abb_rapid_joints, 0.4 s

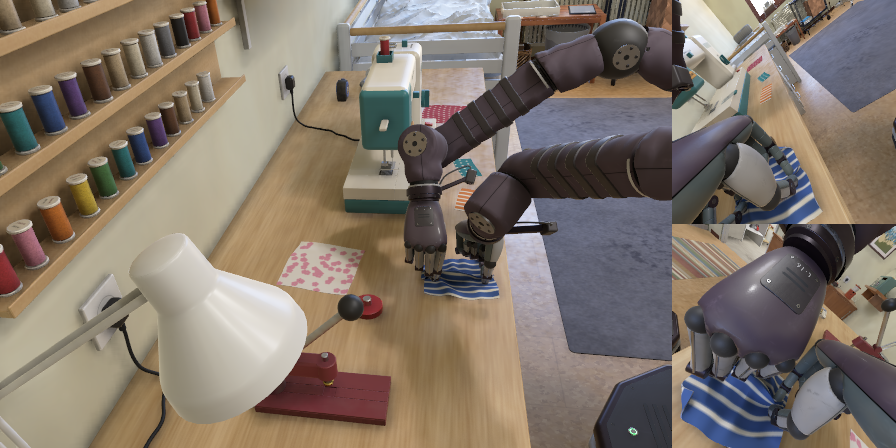R joints -14 69 -22 61 -137 -62 65, 695 27 15, 0 0 -100, -12 99 0, 0, tips 15 27 139, 16 41 139, 7 37 68, -9 35 58, -22 35 53. L joints 20 55 43 99 -34 32 -49, 601 16 15, 0 0 -100, -12 99 0, 0, tips 15 -34 139, 16 -48 139, 7 -37 65, -10 -36 58, -22 -35 52. Torso joints 461. Camera 677 841 674, 20 -81 -55, -98 -19 -8
T_ROB_R: MoveAbsJ [-14.2,69.3,-21.5,60.9,-137.2,-62.1,65.5], vmax, fine, tool0;
T_ROB_R: g_MoveTo 0.0;
T_ROB_R: Set_thumb [15.1,26.6,139.2];
T_ROB_R: Set_index [15.9,41.3,138.9];
T_ROB_R: Set_middle [6.8,36.8,67.6];
T_ROB_R: Set_ring [-8.8,34.9,58.5];
T_ROB_R: Set_little [-22.4,34.5,53.0];
T_ROB_L: MoveAbsJ [19.5,54.8,42.6,99.3,-34.3,32.3,-48.8], vmax, fine, tool0;
T_ROB_L: g_MoveTo 0.0;
T_ROB_L: Set_thumb [15.5,-33.6,138.8];
T_ROB_L: Set_index [15.6,-48.2,139.2];
T_ROB_L: Set_middle [6.9,-37.4,65.5];
T_ROB_L: Set_ring [-9.7,-36.0,57.5];
T_ROB_L: Set_little [-22.5,-35.1,52.0];
Set_torso [461.2];

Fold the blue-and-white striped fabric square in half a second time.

T_ROB_R: MoveAbsJ [-14.9,66.9,-21.2,61.7,-136.4,-63.7,66.0], vmax, fine, tool0;
T_ROB_R: g_MoveTo 0.3;
T_ROB_R: Set_thumb [15.2,35.1,137.4];
T_ROB_R: Set_index [16.7,35.7,136.2];
T_ROB_R: Set_middle [6.8,37.3,65.9];
T_ROB_R: Set_ring [-8.8,36.0,57.9];
T_ROB_R: Set_little [-23.3,35.2,52.3];
T_ROB_L: MoveAbsJ [18.7,51.3,43.1,99.9,-33.3,34.7,-47.1], vmax, fine, tool0;
T_ROB_L: Set_thumb [15.5,-39.7,137.5];
T_ROB_L: Set_index [16.5,-41.7,136.6];
T_ROB_L: Set_middle [6.9,-36.9,66.0];
T_ROB_L: Set_ring [-9.8,-36.1,57.5];
T_ROB_L: Set_little [-22.4,-34.8,52.4];
